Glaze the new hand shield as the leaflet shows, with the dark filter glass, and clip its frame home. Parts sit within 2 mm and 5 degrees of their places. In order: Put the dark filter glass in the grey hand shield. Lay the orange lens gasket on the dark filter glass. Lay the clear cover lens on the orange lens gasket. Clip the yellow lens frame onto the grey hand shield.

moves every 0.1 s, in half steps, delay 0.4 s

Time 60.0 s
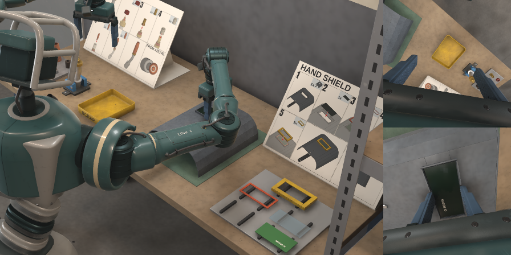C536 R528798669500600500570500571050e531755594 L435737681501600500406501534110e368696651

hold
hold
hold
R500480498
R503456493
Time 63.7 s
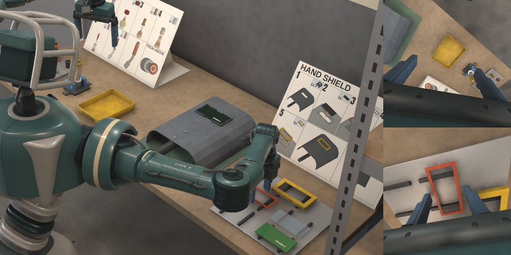C536 R560813592500600500570500572062e533746522 L435737681501600500406501534110e368696651

hold
hold
R498500500500500500492
hold
R500500500
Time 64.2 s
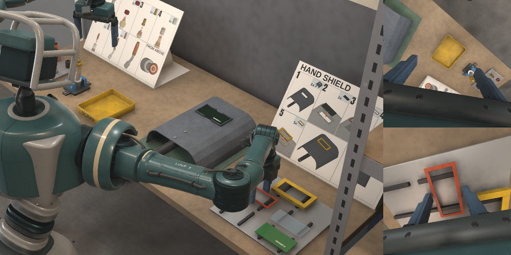C536 R560814592500600500570500572058e533746522 L435737681501600500406500534110e368696651

R502500500500500500495
hold
R500500500
hold
hold
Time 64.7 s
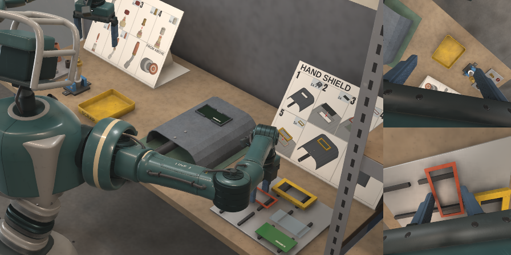C536 R560814592500600500570500572050e533746522 L435737681501600500406501534110e368696651

R500476500e499506496
R498448502e499508496
R493424516
R486416533
R476432560
R466456583
R461474598
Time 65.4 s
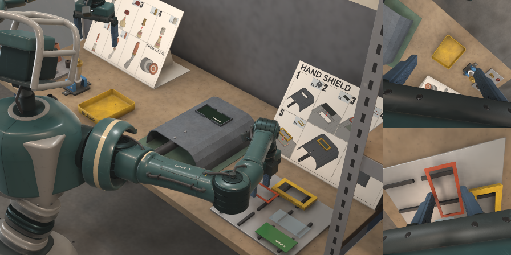C536 R560807592500600500570500572050e533747522 L435737681501600500406501534110e368696651

R457482601
R457486601
R459488600
R458488603
R457488601
